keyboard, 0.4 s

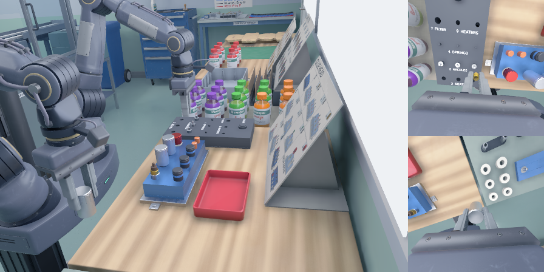R -250 353 502, -1 100 0, -47 0 -88, 33. L -85 396 1007, 0 100 0, -22 -1 -97, 13. Base. Camera 475, -3 44 90, 100 7 0

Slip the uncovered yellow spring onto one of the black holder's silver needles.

R> x32 L> d1 f30 w5 x3
